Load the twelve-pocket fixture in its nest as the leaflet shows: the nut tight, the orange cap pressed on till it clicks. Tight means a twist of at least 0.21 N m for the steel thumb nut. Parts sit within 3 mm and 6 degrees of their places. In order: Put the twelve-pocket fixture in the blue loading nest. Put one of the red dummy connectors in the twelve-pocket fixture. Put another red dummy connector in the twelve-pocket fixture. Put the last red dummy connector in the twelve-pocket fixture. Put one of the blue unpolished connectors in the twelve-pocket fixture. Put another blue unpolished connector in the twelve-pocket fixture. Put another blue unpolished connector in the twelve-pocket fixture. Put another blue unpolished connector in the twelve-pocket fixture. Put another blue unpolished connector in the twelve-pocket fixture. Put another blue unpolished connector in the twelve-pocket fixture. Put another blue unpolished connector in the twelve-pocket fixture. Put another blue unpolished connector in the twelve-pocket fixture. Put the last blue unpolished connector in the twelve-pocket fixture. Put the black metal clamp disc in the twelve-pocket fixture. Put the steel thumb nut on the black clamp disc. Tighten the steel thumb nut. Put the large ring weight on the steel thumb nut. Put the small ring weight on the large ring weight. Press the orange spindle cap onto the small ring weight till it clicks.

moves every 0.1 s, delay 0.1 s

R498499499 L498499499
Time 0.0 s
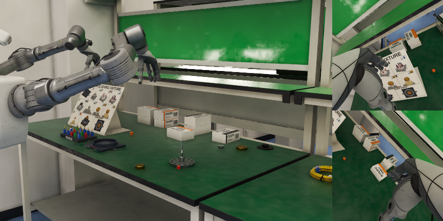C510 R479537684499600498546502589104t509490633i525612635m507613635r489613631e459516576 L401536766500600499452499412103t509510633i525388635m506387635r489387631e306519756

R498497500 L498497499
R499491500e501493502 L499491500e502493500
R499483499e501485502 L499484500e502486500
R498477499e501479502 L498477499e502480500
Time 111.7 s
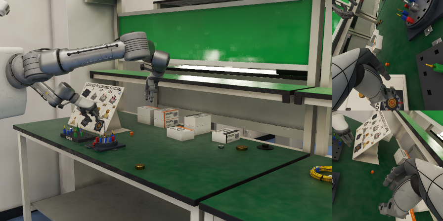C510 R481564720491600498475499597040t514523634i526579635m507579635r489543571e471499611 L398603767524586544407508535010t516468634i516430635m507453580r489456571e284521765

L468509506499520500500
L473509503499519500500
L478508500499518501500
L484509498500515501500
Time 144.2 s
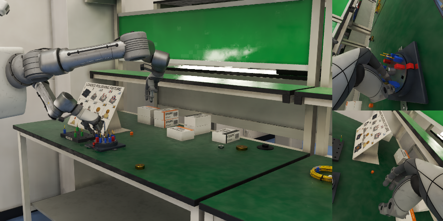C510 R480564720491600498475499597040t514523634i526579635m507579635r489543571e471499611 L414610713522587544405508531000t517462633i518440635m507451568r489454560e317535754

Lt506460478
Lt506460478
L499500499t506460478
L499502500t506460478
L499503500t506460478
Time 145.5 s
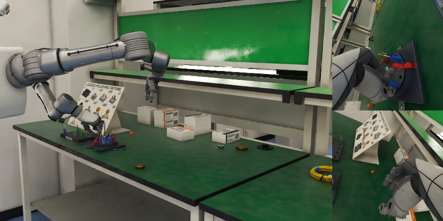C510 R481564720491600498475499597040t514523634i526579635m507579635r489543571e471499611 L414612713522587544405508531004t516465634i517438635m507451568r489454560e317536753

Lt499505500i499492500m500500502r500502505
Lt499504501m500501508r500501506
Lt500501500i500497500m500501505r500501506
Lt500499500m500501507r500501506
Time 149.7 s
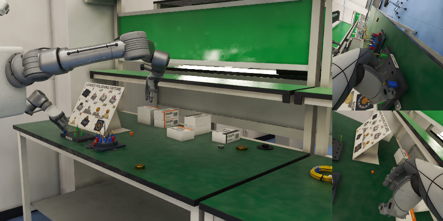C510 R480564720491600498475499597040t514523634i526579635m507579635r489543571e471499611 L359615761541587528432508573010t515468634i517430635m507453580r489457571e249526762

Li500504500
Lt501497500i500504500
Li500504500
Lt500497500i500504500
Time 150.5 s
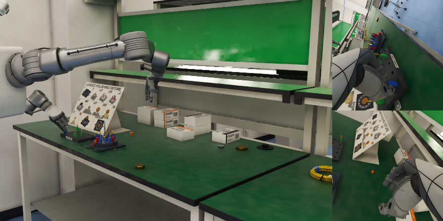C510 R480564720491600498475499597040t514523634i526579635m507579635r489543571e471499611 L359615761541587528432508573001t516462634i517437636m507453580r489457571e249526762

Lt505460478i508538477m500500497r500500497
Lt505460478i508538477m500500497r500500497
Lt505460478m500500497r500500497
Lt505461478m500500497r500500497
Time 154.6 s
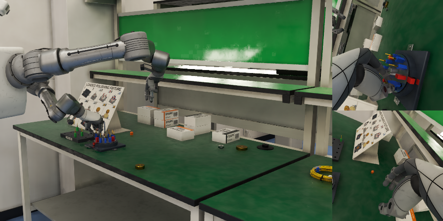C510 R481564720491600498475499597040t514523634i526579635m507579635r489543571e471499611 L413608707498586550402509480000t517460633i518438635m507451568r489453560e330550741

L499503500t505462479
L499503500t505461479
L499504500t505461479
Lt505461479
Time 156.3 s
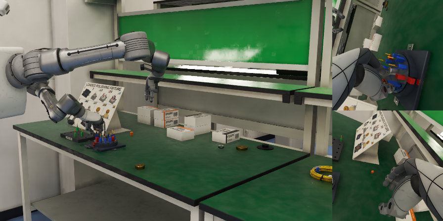C510 R481564720491600498475499597040t514523634i526579635m507579635r489543571e471499611 L414609708497586550402509480000t517460633i517438635m507451568r489453560e330550741

L498504500t504462479
L498506500t504462479
Lt505462479
Lt505462479
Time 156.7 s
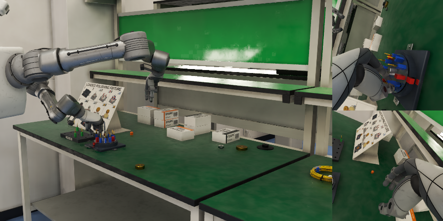C510 R480563720491600498475499597040t514523634i526579635m507579635r489543571e471499612 L414609708498586551402509480000t517460633i517438635m507451568r489453560e330551741

Lt505462479
Lt505462479
Lt505462479
L499502500t505462479
L498499500t505462479
L497498500t504462479
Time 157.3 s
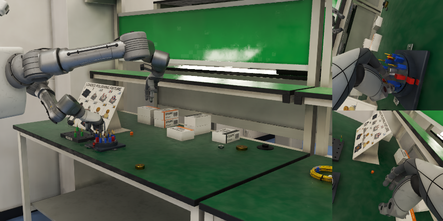C510 R480564720491600498475499597040t514523634i526579635m507579635r489543571e471499612 L414609708498586550402509480000t517460633i517438635m507451568r489453560e330551741

L497498499t504462479
L497499498t504462479
L498500499t504462479
L498502499t504462479
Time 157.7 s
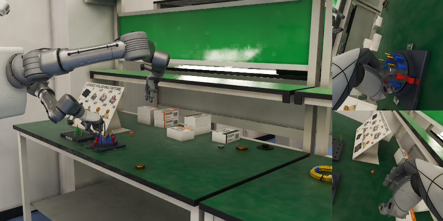C510 R481564720491600498475499597040t514523634i526579635m507579635r489543571e471499611 L413609708498586550402509480000t517460633i517438635m507451568r489453560e330551741

L499503499t504462479
L499503500t504462479
L499503500t504462479
Lt504462479
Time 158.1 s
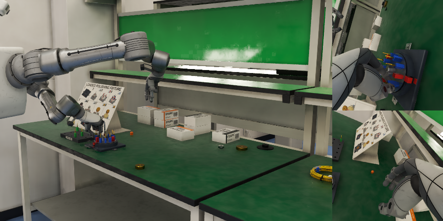C510 R481564720491600498475499597040t514523634i526579635m507579635r489543571e471499611 L413610708497586550402509480000t517460633i517438635m507451568r489453560e330551741

Lt504462479
Lt504462479
Lt504462479
R498499499 Lt504462479
R495499494 L499500500t504462479
R492499487 L498502500t504462479
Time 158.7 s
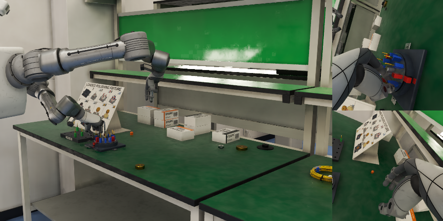C510 R480564720491600498475499597040t514523634i526579635m507579635r489543571e471499611 L413611708497586550402509480000t517460633i517438635m507451568r489453560e329552740

R490499480 L498502499t504462479
R488499476 L499501499t503470486i506531484
R487499476 L499500500t501489496i502511496
R486498479 Lt500501500i500499500e502497500
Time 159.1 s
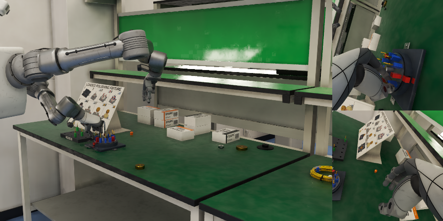C510 R477564713492600498475499597040t514523634i526579635m507579635r489543571e470498604 L413612707497586550402509480000t517460633i517438635m507451568r489453560e329552740

R488498484
R491498488 L499499500
R494498493 L499495500t500500499i500500499
R497499497 L499490500t500502500i500498500
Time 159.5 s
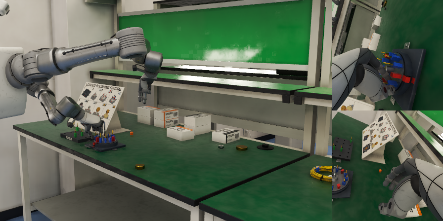C510 R473564706492600499475499597040t514523634i526579635m507579635r489543571e468496596 L413612708498586550402509480002t517462634i517436635m507451568r489453560e330552740

L499485500t499506500i499494500m500501503r500502503
L499480499t499506500i499494500m500501505r500503507
L499474499t499504500i499497500m500501508r500503507
L499470499t500501501m500501506r500501506e503481505
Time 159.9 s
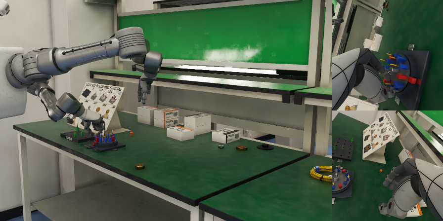C510 R472564705491600498475499597040t514523634i526579635m507579635r489543571e468496595 L413606708498586550402509480009t516467633i517431635m507452570r489455564e330549741

L499465500m500499504r500500504
L499461500i500501500m500500502r500500503
L498463500m500500502
L498468500m500500502
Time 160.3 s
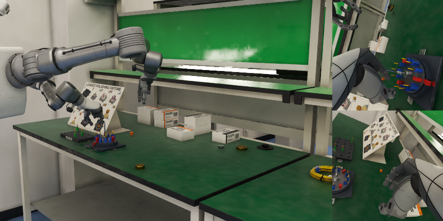C510 R472564705491600498475499597040t514523634i526579635m507579635r489543571e468496596 L413592708498587550402509480011t515468634i516430635m507453577r489456570e331541744

L498475500m500500502e503484502
L498482499m500500502
L499490499
hold
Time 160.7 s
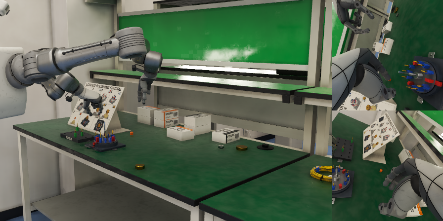C510 R472564705491600498475499597040t514523634i526579635m507579635r489543571e468496595 L413582708498586550402509480010t515468634i517430635m507453579r489456571e331535745

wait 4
L498499500
hold
L498499499
L498499499
hold
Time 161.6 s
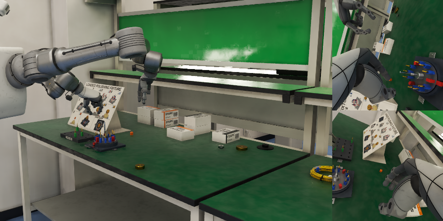C510 R472564705491600498475499597040t514523634i526579635m507579635r489543571e468496595 L413580708497586550402509480010t515468634i517430635m507453580r489456571e331534745

hold
B501495502
B502486506
B504475511
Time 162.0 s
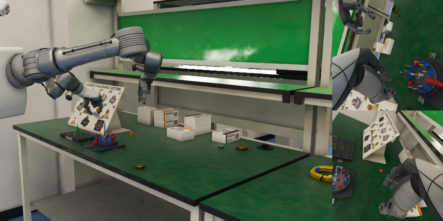C510 R472563705492600498475500597040t514523634i526579635m507579635r489543571e469496596 L413580708498586550402509480010t515468634i517430635m507453580r489456571e332534745

B506465516
B507456520
B509450522
B510445524
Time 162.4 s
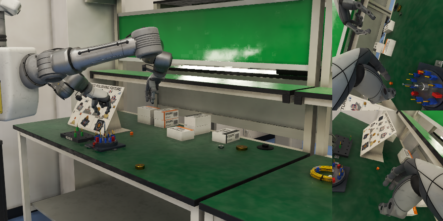C510 R484564708491600498470499595040t514523634i526579635m507579635r489543571e483496598 L424580707495586550404509475010t515468634i517430635m507453580r489456571e340534740

B510442526
B510441527
B510441526
B510444525
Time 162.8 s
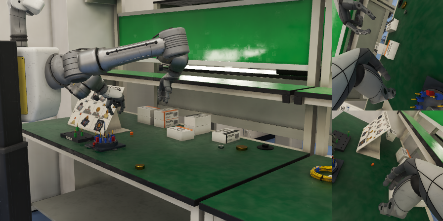C510 R501564713492600497463499593040t514523634i526579635m507579635r489543571e508496603 L441580708491586550406509468010t515468634i517430635m507453580r489456571e354534735

B509448523
B508455520
B506462517
B505472513
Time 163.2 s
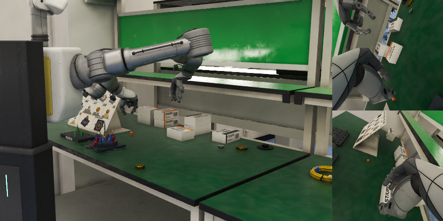C510 R515564718492600497457499590040t514523634i526579635m507579635r489543571e530496609 L456580709488586549408508462010t515468634i517430635m507453580r489456571e367534730

B503482508
hold
hold
hold
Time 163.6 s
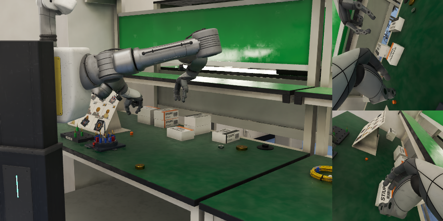C510 R519564720492600496455499589040t514523634i526579635m507579635r489543571e538496612 L460580710487586549409508460010t515468634i517430635m507453580r489456571e372534729

Rt500499501i500502501m500499500
Rt499492502i498510502m499491496
Rt497481502i496521502m499477478
Rt496473499i495527499m500471458
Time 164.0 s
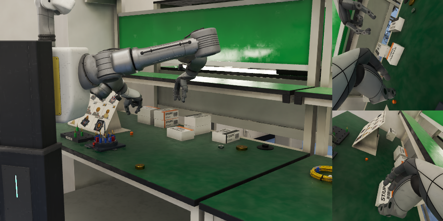C510 R519564720492600497455499589045t513517635i525586637m506572632r489543571e538496612 L460580710487586549409509460010t515468634i517430635m507453580r489456571e372534729

Rt497476497i494522496m500481454
Ri494511497m501493471
Rm501498491
Rm500500497
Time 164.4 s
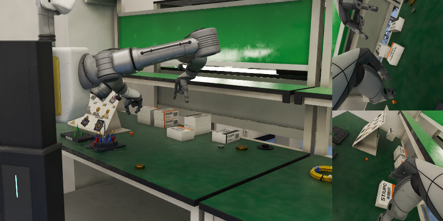C510 R518563720492600497455499589072t509491633i517611635m506547582r489543571e538496612 L460580710487586549409509460010t515468634i517430635m507453580r489456571e372534729

hold
Rm500501498
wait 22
R506504495500504501500t501505501i500494501 L490499503
R513510491499508502500t502509501i500490501 L480499508
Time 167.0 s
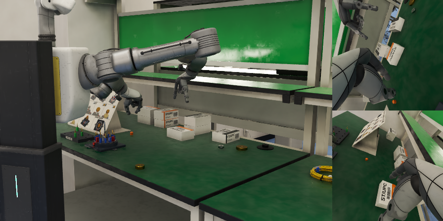C510 R519564720492600497455499589074t509490633i516612634m507547581r489543571e538496612 L460580710487586549409509460010t515468634i517430635m507453580r489456571e372534729

R517515486498513504500t502511501i500489501 L471499512
R517518484498516505500t502511500i500490500 L464499515
R518519483499518506500t502510500i500490500 L456499519e455496514
R517519484499519506500t502510500i500490500 L451499522e447493514
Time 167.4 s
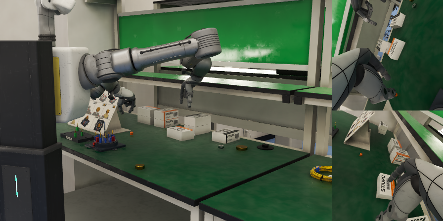C510 R526570715486599496471500596055t511502634i516599636m507547581r489543571e538496607 L449580715487586549409509460010t515468634i517430635m507453580r489456571e361535733

R517519483499519506500t502510500i500490500 L449499523e443494511
R516520483500518506500t502510500i500489500 L447499522e440496507
R516520483500518506500t502509500i500496500 L447499522e438493503
R517520484501518506500t500502500i500496500 L447500522
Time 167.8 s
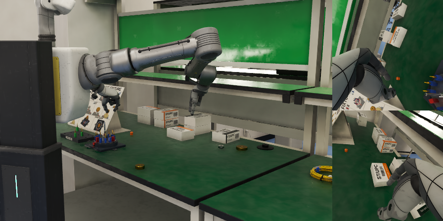C510 R533579708476597500498499600035t513515634i516585636m507547581r489543571e538497600 L428580724488586549409509460010t515468634i517430635m507453580r489456571e337533738

R519521485501518507500t500501500 L446499523
R521521486502518507500t500501500 L446499523
R524520487502518507500i500496500 L446499523e433485483
R527519488503518508500t501510499i501488498m500500497r500500498 L447500523e435483478
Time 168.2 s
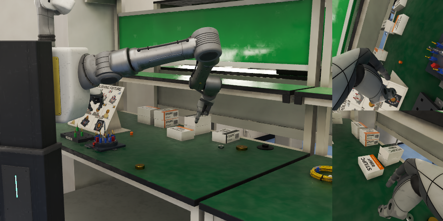C510 R541587703467594507521500598030t513518634i517582636m507547581r489543571e537498596 L408580733487586549409509460010t515468634i517430635m507453580r489456571e308530735

R530516489504518507500t500501500i500500499m500500499r500500501 L448500523e439484473
R530513490504517507500i499504500m500500501r500500501 L451500522e444483472
R524509493503513505500i499507501r500500501e502509500 L461500517
R517506496502509503500m500500501e502514496 L471500512
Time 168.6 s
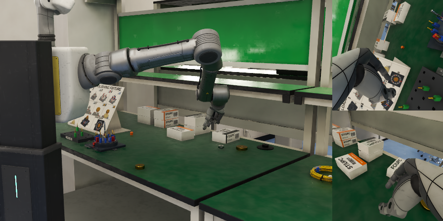C510 R554595698460589523548500587025t514522634i517579635m507547579r489543572e538500595 L384580744487586549409509460010t515468634i517430635m507453580r489456571e281523724

R513505497502507502500e503518493 L478499509
R513504497503507502500e503519491 L479499508
R512503496503507503500e501520490 L478499508
R515505496504509504500e501525488 L473500511
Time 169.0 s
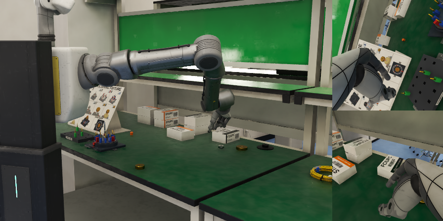C510 R560598697459586530558500581028t514520634i516581635m507547580r489543572e538506592 L374580749487586549409509460010t515468634i517430635m507453580r489456571e270518717

R518508496505511505500e501533486 L467499514
R522510495505513505500e500538483 L464499516
R525511494506515505500 L464500517
R528511493507517506500e494552478 L466501516
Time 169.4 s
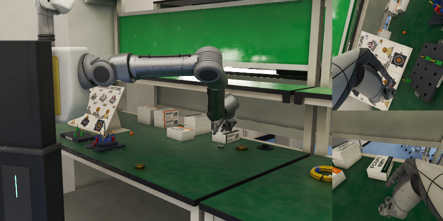C510 R568601696459581541570499572028t514520634i516581635m507547580r489543571e538517586 L361580754487586549409509460010t515468634i517430635m507453580r489456571e260513707

R532510494508518505500e491555479 L473500512
R534510495507518504500e490556487 L482500508
R537509497507519503500e488556493 L491500504
R539506498507519503500e487554500
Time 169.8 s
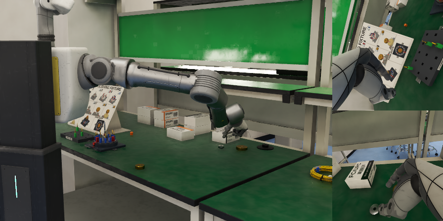C510 R580605693464574556584499555028t514520634i516581635m507547580r489543571e536537579 L351580759487586549409509460010t515468634i517430635m507453580r489456571e254509699

R540505499506519502500e487551507
R542503500505520501500
R543502500505520500500
R544502501504519500500
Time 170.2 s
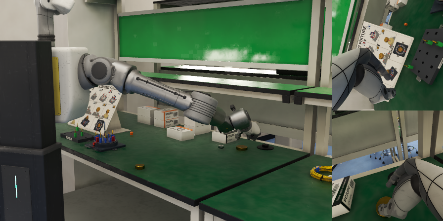C510 R600607692480567572596499527028t514520634i516581635m507547580r489543571e531556581 L350580760487586549409509460010t515468634i517430635m507453580r489456571e254509698

R541506503503518500500
R536509505503516500500
R526514505502512499500 L498500500
R515514505501507499500
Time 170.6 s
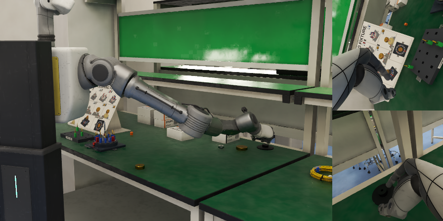C510 R617610691497563577600500504028t514520634i516581635m507547580r489543571e527569593 L350580760487586549409509460010t515468634i517430635m507453580r489456571e254509698

R505508504
R500501504500501499500
R498498502500501499500
L499499499
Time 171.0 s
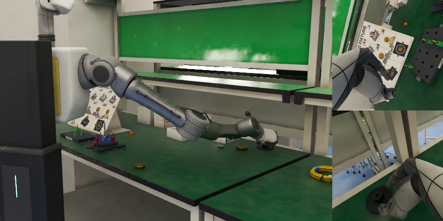C510 R623615692504562578600499495028t514520634i516581635m507547580r489543571e526573600 L349580760487586549409509460010t515468634i517430635m507453580r489456571e254509698

hold
hold
hold
R500498500 L500500499
R500498501
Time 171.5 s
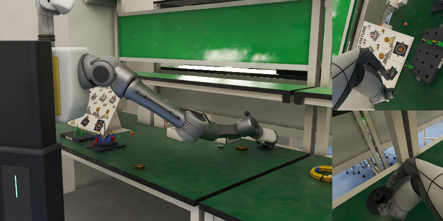C510 R623615693505562578600499495028t514520634i516581635m507547580r489543571e525574601 L349580760487586549409509460010t515468634i517430635m507453580r489456571e254509698

hold
hold
R499498500
R502499506
